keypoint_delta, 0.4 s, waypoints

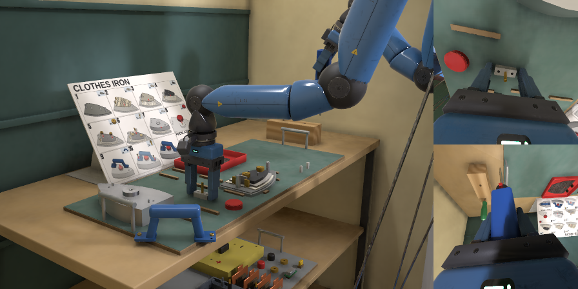R 340 138 1528, -45 86 22, -44 0 -90, 46. L -33 401 1065, 0 100 0, -80 0 60, 57. Base. Camera 427, 0 26 97, 100 -1 0

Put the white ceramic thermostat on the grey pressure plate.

R500499499495500492504500510 L501500500530499476468500523 B500500500
